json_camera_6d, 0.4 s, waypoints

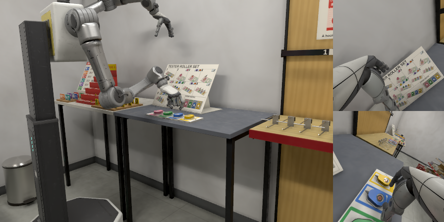R 55 -14 1531, 15 94 29, 71 10 -70, 32, tips 14 17 123, 16 84 124, 7 47 80, -11 43 71. L -13 -500 1754, 2 98 19, -81 13 -57, 104, tips 9 10 133, 25 -112 135, 7 -113 135, -11 -113 131. Base. Camera 1196, -3 -98 -19
{"right": {"position": [0.055, -0.014, 1.531], "rotation": [0.693, -0.312, 0.650, 0.705, 0.103, -0.702], "gripper": 0.032, "thumb": [0.014, 0.017, 0.123], "index": [0.016, 0.084, 0.124], "middle": [0.007, 0.047, 0.080], "ring": [-0.011, 0.043, 0.071]}, "left": {"position": [-0.013, -0.500, 1.754], "rotation": [0.581, 0.144, -0.801, -0.814, 0.132, -0.566], "gripper": 0.104, "thumb": [0.009, 0.010, 0.133], "index": [0.025, -0.112, 0.135], "middle": [0.007, -0.113, 0.135], "ring": [-0.011, -0.113, 0.131]}, "base": [0.000, 0.000, 0.000]}

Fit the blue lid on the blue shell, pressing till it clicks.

{"right": {"position": [0.059, -0.019, 1.525], "rotation": [0.585, -0.307, 0.751, 0.799, 0.060, -0.598], "gripper": 0.032, "thumb": [0.014, 0.017, 0.123], "index": [0.016, 0.084, 0.124], "middle": [0.007, 0.047, 0.080], "ring": [-0.011, 0.043, 0.071]}, "left": {"position": [-0.013, -0.501, 1.754], "rotation": [0.581, 0.144, -0.801, -0.814, 0.134, -0.566], "gripper": 0.104, "thumb": [0.009, 0.010, 0.133], "index": [0.025, -0.112, 0.135], "middle": [0.007, -0.113, 0.135], "ring": [-0.011, -0.113, 0.131]}, "base": [0.000, 0.000, 0.000]}
